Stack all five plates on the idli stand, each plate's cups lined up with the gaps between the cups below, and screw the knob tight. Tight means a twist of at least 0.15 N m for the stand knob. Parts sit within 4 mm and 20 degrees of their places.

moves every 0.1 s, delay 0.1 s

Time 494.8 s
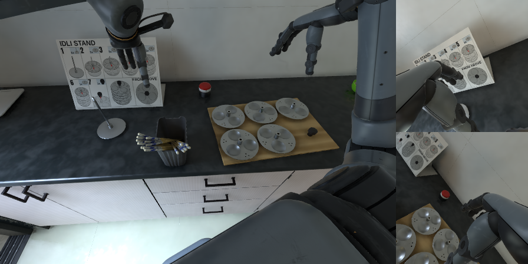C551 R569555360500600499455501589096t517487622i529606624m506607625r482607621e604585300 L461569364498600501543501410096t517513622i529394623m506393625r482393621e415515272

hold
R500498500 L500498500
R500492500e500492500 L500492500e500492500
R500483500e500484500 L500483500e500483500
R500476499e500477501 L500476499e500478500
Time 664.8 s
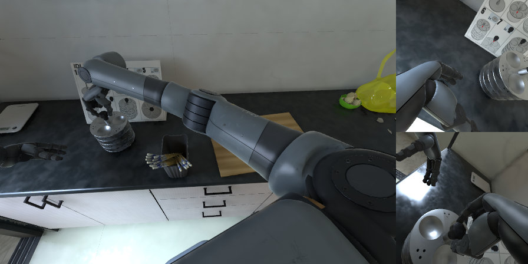C551 R410615373501600500400501506016t517524624i526569625m506544575r487540566e507569322 L379628331580559515552445435096t517513622i529394623m506393625r482393621e378560227

Rt500503499i500497499
Rt500506498i499492498m500500498r500500498
Rt501509497i499488497m500500497r500500497
Rt501509498
R500499500500504500500m500500497r500500497
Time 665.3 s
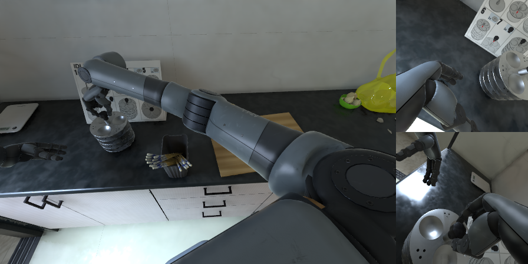C551 R410615373501600500400501506014t517526623i525568625m506544573r487540565e507569322 L379628331580559515552445435096t517513622i529394623m506393625r482393621e378560227

R501499499500509500500m500500497r500500497
R501499499500515500500t501510498i499491498m500500497
R501499500500520500500m500500497r500500497
R501499500500523500500
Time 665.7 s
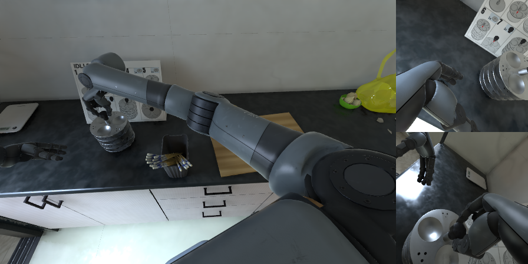C551 R411615372502600500402502518014t516526623i525567624m506544569r487540561e510571323 L379628330580559515552445435096t517513622i529394623m506393625r482393621e378560227

R501499500500523501500t503509498m500500497r500501497
R501499500500523501500
R501499500500523500500m500500497e500503499
R501499499500523500500r500501499
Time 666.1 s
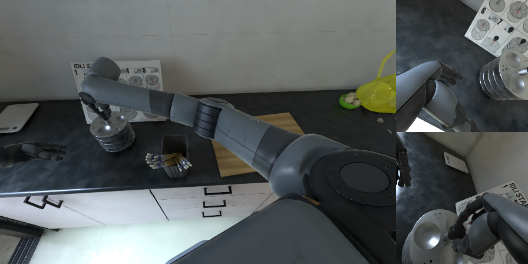C551 R411615372501600499414501550014t516526623i525567625m506544566r487541558e513576323 L379628331580559515552445435096t517513622i529394623m506393625r482393621e378560227

R500499499500524500500
R500499499500524500500
R500499499500523500500
R500499499500523500500
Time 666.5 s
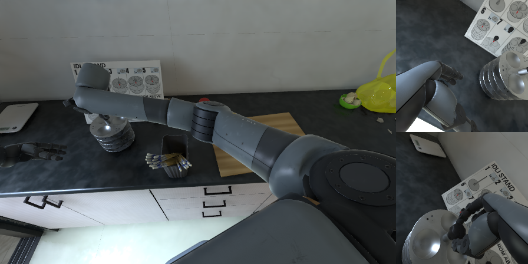C551 R412615371500600499437501577014t516525623i525567625m506544564r487542557e511577321 L379628331580559515552445435096t517513622i529394623m506393625r482393621e378560227

R500500499500523499500
R500500499500523499500
R501500499500523500500
R501500500501519500500
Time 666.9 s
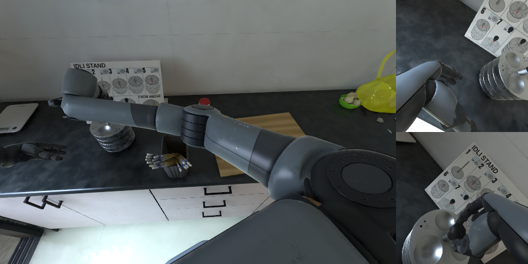C551 R412615370500600498462502593014t516525623i525567625m506544564r487542557e504576317 L379628331580559515552445435096t517513622i529394623m506393625r482393621e378560227

R500500500500515500500
R500500500500508500500
Rt503511498m500501499r500501499
hold
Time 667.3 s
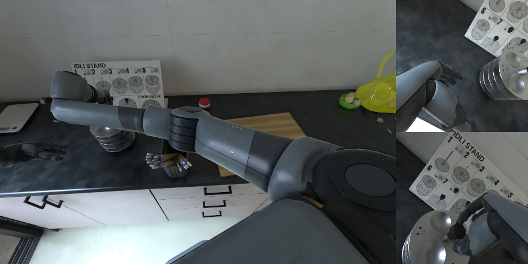C551 R412615369499600499488501599014t516525623i525566625m506544564r487542557e498573313 L379628331580559515552445435096t517513622i529394623m506393625r482393621e378560227

hold
Rt502507499i499495499
Rt500501500i500499500
Rt500499500i500501500
Rt500499500i500501500
Rt500498500i500502500
Rt500498500i500503500
Rt501493500i501507500m500499504r500498503
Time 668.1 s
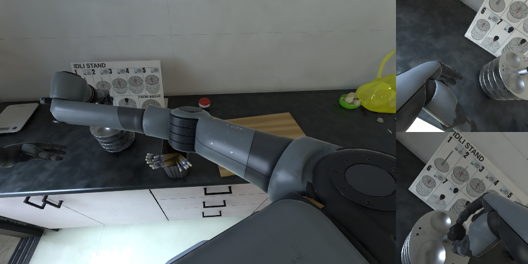C551 R412615369499600499488501599018t515522624i525569625m506545563r486543556e498573313 L379628331580559515552445435096t517513622i529394623m506393625r482393621e378560227

Ri500507500m500500506r500499505
Rm500500506r500500506
Rm500500506r500499506
Ri500501500m500499505r500499505
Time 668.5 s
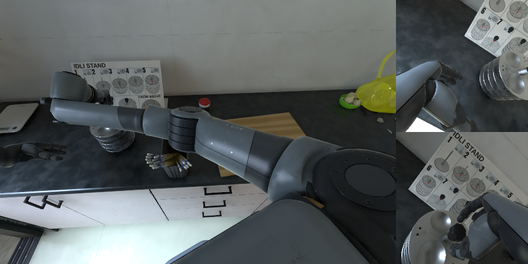C551 R412615369500600499488501599028t516516624i526576625m506545569r487542562e498573313 L379628331580559515552445435096t517513622i529394623m506393625r482393621e378560227

Rt501500500m500499504r500499504
R500500500500498500500
R500500500500491500500
R501500500500481500500m500500501
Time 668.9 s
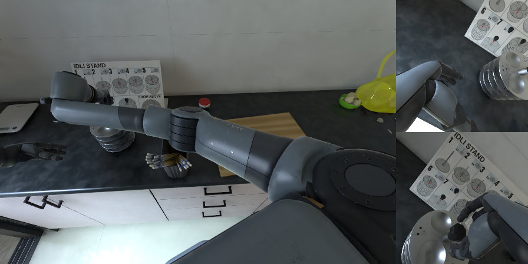C551 R412615369500600499485501599028t517516624i526576625m506544574r487541566e499573313 L379628331580559515552445435096t517513622i529394623m506393625r482393621e378560227

R501500501500472500500e525507519
R501499502500465500500
R500499502499463500500
R500500502499463500500
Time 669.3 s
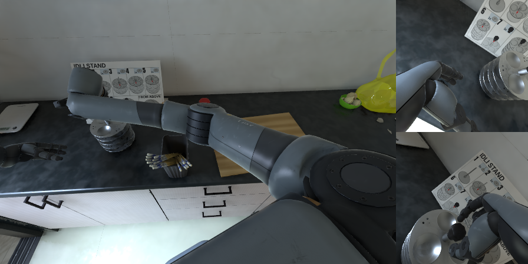C551 R412615370501600499444501583028t517516624i526576625m506544575r487541566e508576320 L379628331580559515552445435096t517513622i529394623m506393625r482393621e378560227

R499500501500463500500
R499499501500462501500
R498498501499462501500
R499499501499466500500
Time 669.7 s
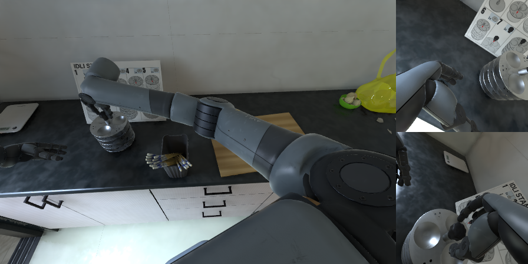C551 R411615372501600500409501541028t517516624i526576625m506544575r487541566e513575324 L379628331580559515552445435096t517513622i529394623m506393625r482393621e378560227

R499499500500473500500
R499499499500482500500
R500499499500491500500
hold
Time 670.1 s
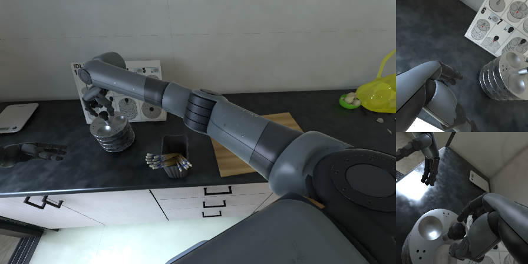C551 R410614373501600500400501507028t517516624i526576625m506544575r487541566e508569323 L379628331580559515552445435096t517513622i529394623m506393625r482393621e378560227

hold
hold
hold
Rt500502500i500498500
Rt500505500i500495500
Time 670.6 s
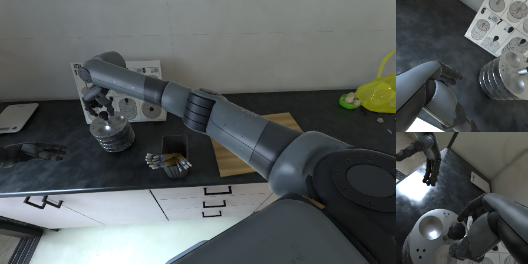C551 R410614373501600500400501506028t517516624i526576625m506544575r487541566e507568322 L379628331580559515552445435096t517513622i529394623m506393625r482393621e378560227

R500500500
Rt500505500i500495500
Rt500504500i500495500
Rt500504500i500495500
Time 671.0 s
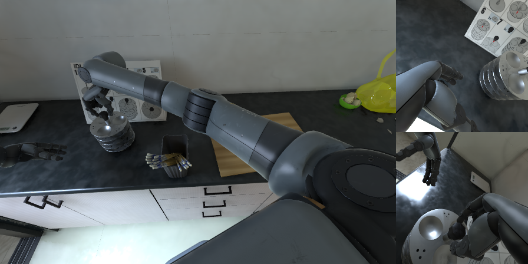C551 R410614373501600500400501506021t517520624i526571625m506544575r487541566e507568322 L379628331580559515552445435096t517513622i529394623m506393625r482393621e378560227

Rt500504500i500495500
Rt500504500i500501500
Rt499500500i500498500
R501500500500503500500t500503499i499494498m500500499
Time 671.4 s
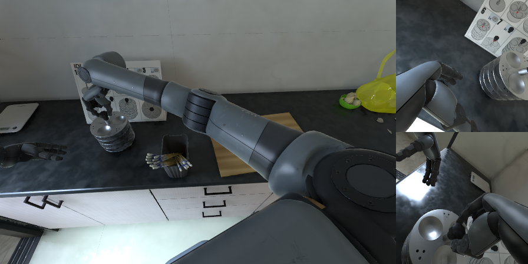C551 R410614373501600500400501506015t517524624i525568625m506544575r487541566e507568322 L379628331580559515552445435096t517513622i529394623m506393625r482393621e378560227

R501500500500509500500t500507498i499489497m500500497r500500497
R501500500500515500500t501510498i499488497
R501500500500520500500m500500497r500500497
R502500500500523500500m500500497r500500497
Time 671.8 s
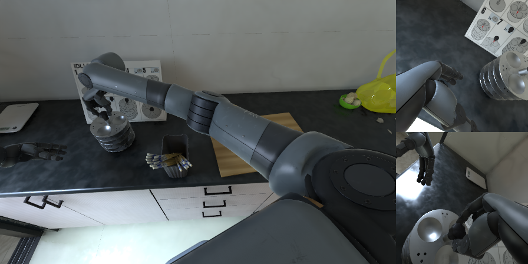C551 R411615372502600499402502519014t516525623i525567625m506544573r487541564e510571323 L379629331580558515552445435096t517513622i529394623m506393625r482393621e378560227

R502500500500524500500i499491498m500500497r500500497e508507502
R501500500500523500500i499490497m500500497r500500497
R501500499500523500500t503509498m500500497r500500497
R501501499500523500500t502508499i499491498m500500497
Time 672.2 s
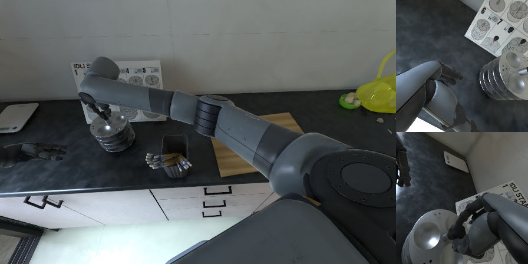C551 R411614372501600499414502551014t516525623i525567625m506544569r487541561e513574324 L379628331580559515552445435096t517513622i529394623m506393625r482393621e378560227

R501501499500523500500t502507499i499492498m500500497r500501497
R501500499500523500500i499491498m500500497
R501501499500523500500t503509498i499490497m500501498
R501501499501523500500m500501498r500501499
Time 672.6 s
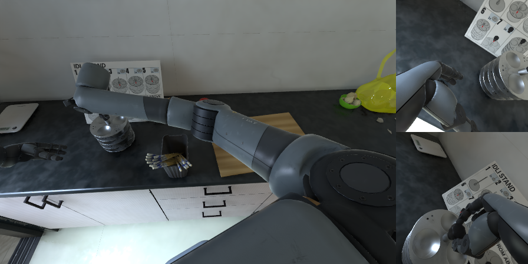C551 R412615371501600498436502577014t516525623i525567625m506544565r487542557e511576322 L379628331580559515552445435096t517513622i529394623m506393625r482393621e378560227

R501500499500523500500
R501500499500524500500
R500500499500523500500
R500500499501519499500i499491498
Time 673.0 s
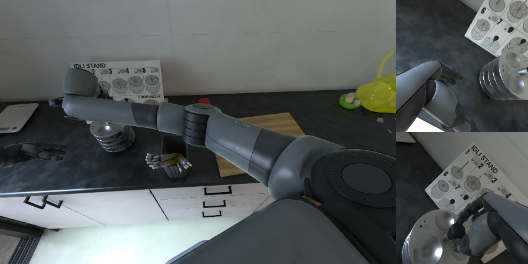C551 R412615370500600498467501594014t516525623i525567625m506545563r486542556e504575317 L379628331580559515552445435096t517513622i529394623m506393625r482393621e378560227

R500500499501514499500t502508498i499492498
R500500499500508500500t502509498i499491498
Rt502505499i499494499
Rt502503500i499496499m500500501r500500501
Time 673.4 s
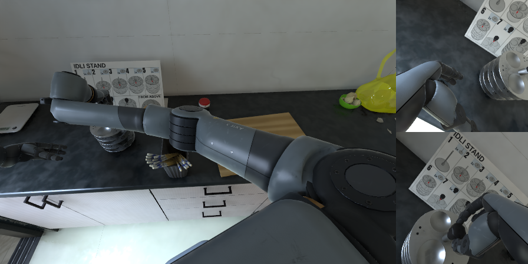C551 R412615369500600499488501599014t516525623i525567625m506545563r486543556e499573313 L379628331580559515552445435096t517513622i529394623m506393625r482393621e378560227

Rm500500503r500499502
hold
Rt501502500i500498500m500499500r500500501
Rt500500499i500500501m500500498r500501498
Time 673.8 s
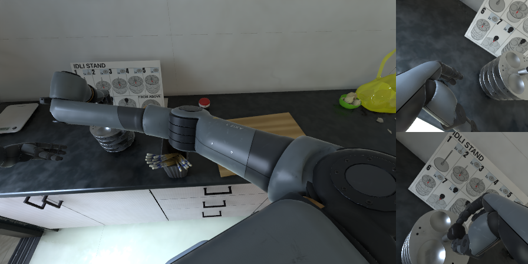C551 R412615369500600499488501599015t516524624i525567625m506545566r487542558e498573313 L379628331580559515552445435096t517513622i529394623m506393625r482393621e378560227

Rt500499500i500501500r500501498
Rt500498500i500502500
Rt500497500i500502499
Rt500496500i500505500r500500501
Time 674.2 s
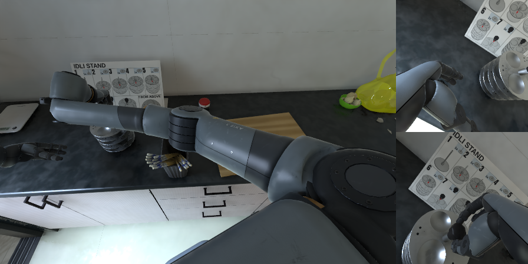C551 R412615369500600499488501599018t516523623i526569625m506545564r486543556e498573313 L379628331580559515552445435096t517513622i529394623m506393625r482393621e378560227

Rt501493500i501507500m500499505r500499505
Rm500499507r500497506
Rm500499507r500498507
Rt500499500m500500506r500499505
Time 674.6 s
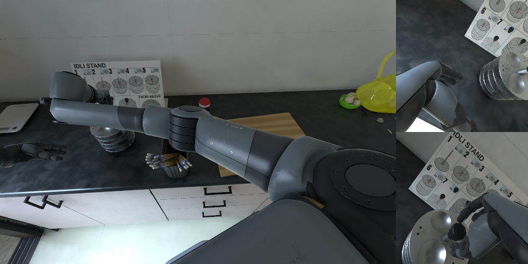C551 R412615369500600499488501599027t517516623i526576625m506543569r487540562e498573313 L379628331580559515552445435096t517513622i529394623m506393625r482393621e378560227

Rr500500504
Rm500501503
hold
R500501500m500500501
R500501500500494500500
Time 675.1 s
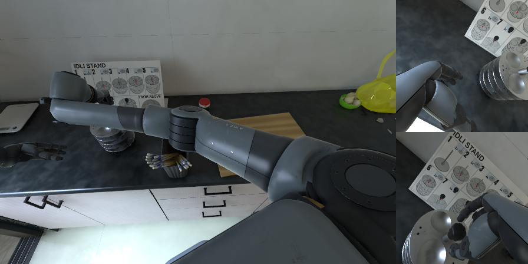C551 R412615369500600499488501599028t517516623i526577625m506544574r487540566e498573313 L379628331580559515552445435096t517513622i529394623m506393625r482393621e378560227

R500500501500486500500
R501500502500476500500e523507517
R501500501500468500500
R501500501500464500500
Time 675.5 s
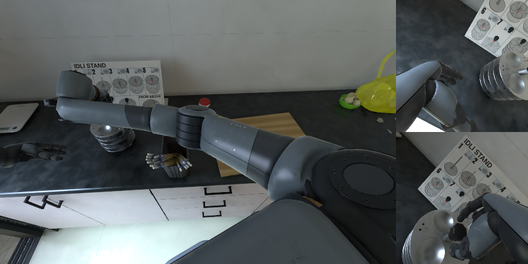C551 R412615370500600499474501597028t517516623i526577625m506544575r487540566e504575317 L379628331580558515552445435096t517513622i529394623m506393625r482393621e378560227

R500499502499463500500
R499499501499462500500
R499499500499462501500
R499500501500462501500
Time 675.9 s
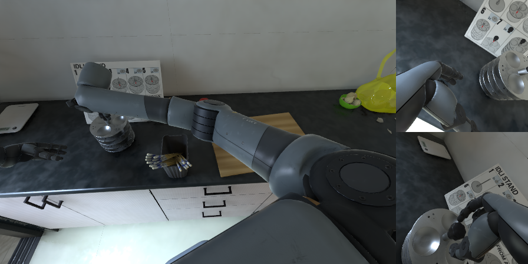C551 R412615371502600499424502565028t517516623i526577625m506544575r487540566e512576323 L379628331580559515552445435096t517513622i529394623m506393625r482393621e378560227

R499499502500463501500
R499499501499469500500
R499499500499477500500
R499499499500487500500
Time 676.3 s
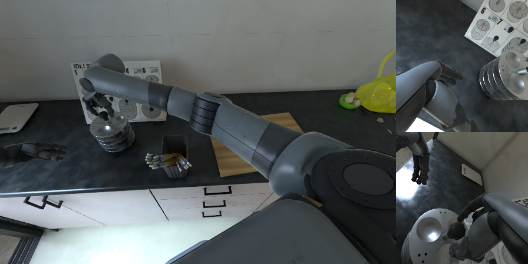C551 R411615373502600500402502518028t517516623i526577625m506544575r487540566e510571323 L379628330580559515552445435096t517513622i529394623m506393625r482393621e378560227

hold
R500500500500499500500
R501500500
Rt500502500i500497500
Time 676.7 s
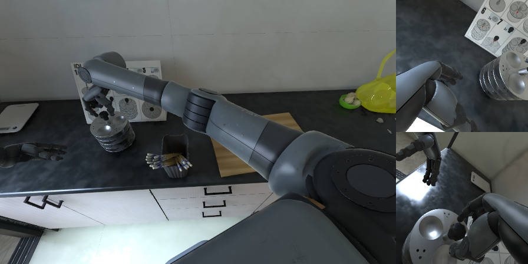C551 R410615373502600500400502506028t517516623i526577625m506544575r487540566e507568322 L379628331580559515552445435096t517513622i529394623m506393625r482393621e378560227

Rt500505500i500494500
Ri500494500
Rt500504500i500494500
Rt500504500i500493500
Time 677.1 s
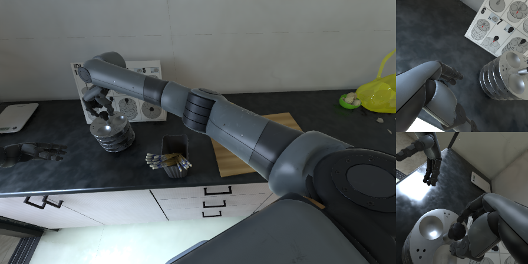C551 R410615373502600500400502506022t517520623i526572625m506544575r487540566e507568322 L379628331580559515552445435096t517513622i529394623m506393625r482393621e378560227

Ri500493500
Rt500504500i500498499
Rt500504500
Rt500504500i500500499
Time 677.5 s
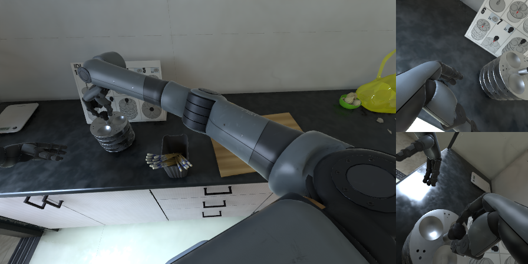C551 R410615373502600500400502506016t517523624i525568626m506544575r487540566e507568322 L379629331580559515552445435096t517513622i529394623m506393625r482393621e378560227

Rt500502500i499493499
Rt500505499i499488498m500500497r500500498
Rt501508498i499484496r500500497
Ri499486496m500500497
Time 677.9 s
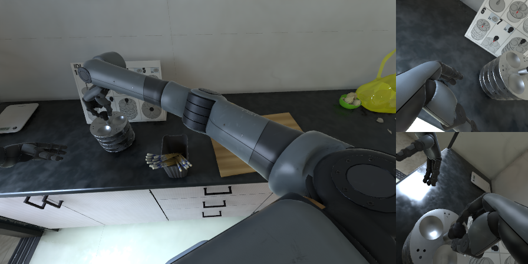C551 R410615373502600500400502506014t517525624i525568625m506544574r487540566e507568322 L379628331580559515552445435096t517513622i529394623m506393625r482393621e378560227

R502500500500504500500t501509498m500500497r500500497
R502500500500509500500i499488497m500500497r500500497
R502500500500515500500m500500497e513508506
R502500501500520500500m500500497r500500497
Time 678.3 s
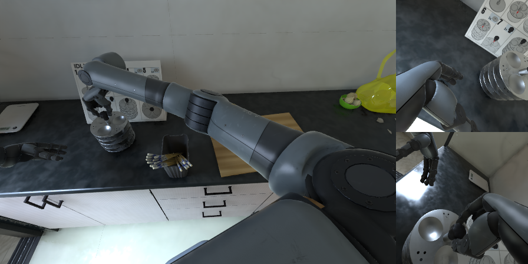C551 R411615372502600499401502512014t516525623i525566625m506544570r487540562e509570323 L379629331580558515552445435096t517513622i529394623m506393625r482393621e378560227

R502500501500523500500
R502500501500523500500m500500497r500501497
R502500500500523500500
R502500500501523500500t502509498m500500497r500501498
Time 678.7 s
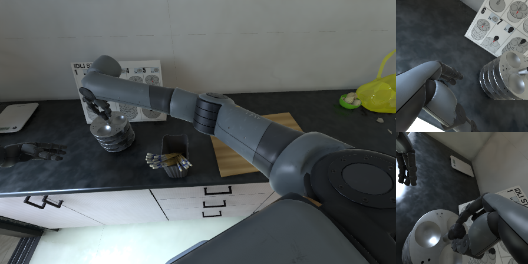C551 R411615372501600499410502543014t516525623i525566625m506544567r487540559e513573324 L379628331580558515552445435096t517513622i529394623m506393625r482393621e378560227

R502500500501524500500
R502499499500524500500
R501500499500523500500m500501499r500502499
R501500499500523500500
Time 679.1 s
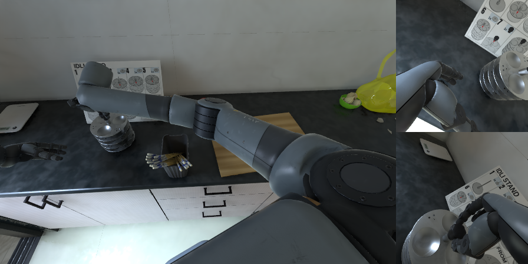C551 R412615371501600499430501572014t517525623i525566625m506544564r487541557e512576323 L379628331580559515552445435096t517513622i529394623m506393625r482393621e378560227

R501499499500523500500
R501500499500523500500
R501499499500523500500
R501499499500523500500
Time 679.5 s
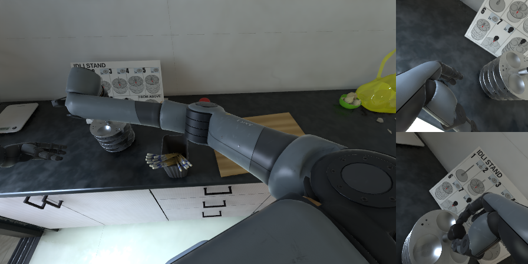C551 R412615370500600499459501591015t516524623i525566625m506545563r486543556e507575319 L379628331580559515552445435096t517513622i529394623m506393625r482393621e378560227

R501499499500519500500
R501499499501514499500
R500499499501508499500
R500499500500503500500
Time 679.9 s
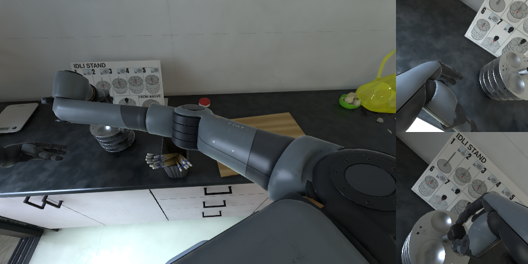C551 R412615369500600499486501599015t516524623i525565625m506545563r486543556e500573314 L379628331580559515552445435096t517513622i529394623m506393625r482393621e378560227

hold
hold
Rt503509498i499491497
Rt501504499i500496499
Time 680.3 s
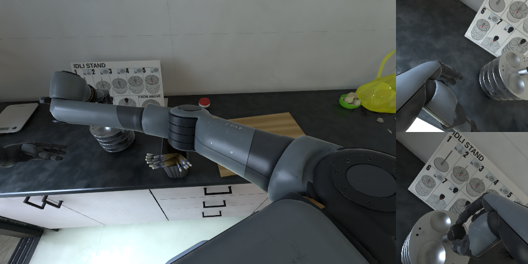C551 R412615369500600499489501599015t516524623i525565625m506545563r486543556e498572313 L379628331580559515552445435096t517513622i529394623m506393625r482393621e378560227

Rt500499500i500501500
Rt500499500i500501500
Rt500498500i500502500
Rt500498500i500502500
Rt500496500i500505500m500500501
Rt501493500i501510500m500499505r500499504
Rt501495500i501508500m500498507r500497506
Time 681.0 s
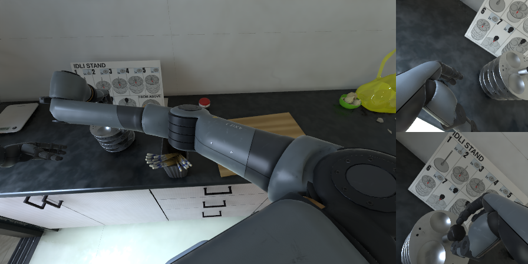C551 R412614369500600499488501599022t516519623i526570625m506545564r486543556e498572313 L379628331580559515552445435096t517513622i529394623m506393625r482393621e378560227

Rt501498500m500499508r500498507
Rm500500506r500499506
Rm500501504r500500504
Rr500500503
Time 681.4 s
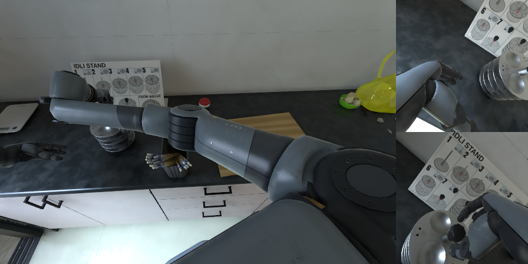C551 R412614369500600499488501599028t517516623i526577625m506543573r487541564e498572313 L379628331580559515552445435096t517513622i529394623m506393625r482393621e378560227

R501500500500494500500m500500501e509501508
R501500500500485500500m500500501
R501500501500476500500
R500500501500468500500
